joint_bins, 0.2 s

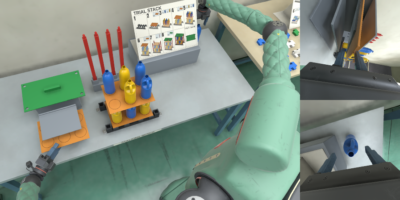R joints 83 68 -94 62 -88 79 21, 803 -814 886, 0 0 -100, -44 -90 0, 90. L joints 78 64 -120 85 29 59 130, 764 408 815, 35 -94 0, 0 0 100, 30. Torso joints 671. Base. Camera 149 414 1997, 34 -40 -85, -71 -70 4

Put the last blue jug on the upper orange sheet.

128 128 128 128 128 128 128 116 128 128 128 128 128 128 128 70 128 128 128 128
